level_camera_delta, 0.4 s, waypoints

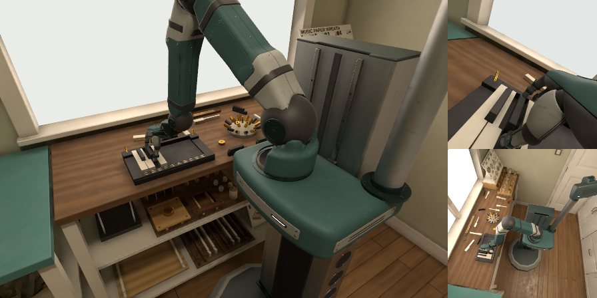R -270 525 813, -34 94 -2, -49 -16 86, 53, tips 15 2 124, 15 94 125, 7 45 63. Base. Camera 574, 0 54 84, 100 0 0

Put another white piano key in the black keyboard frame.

R502485502500500500501t500499500i500501500m500499510 B500500500
